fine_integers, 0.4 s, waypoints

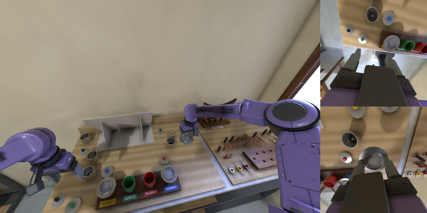R 558 -263 153, 1 0 -100, 13 -99 0, 59. L 388 300 246, 0 0 -100, 0 -100 0, 74. Base. Camera 136 -16 717, 80 -14 -58, -18 -98 0
55800,-26282,15299,31318,1974,138,5859,38787,29984,24551,-31405,48,-38,7359,0,0,0

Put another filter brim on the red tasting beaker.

46424,-12021,16482,31093,4101,79,4561,38792,30008,24543,-31410,49,-51,7359,4,2,-1
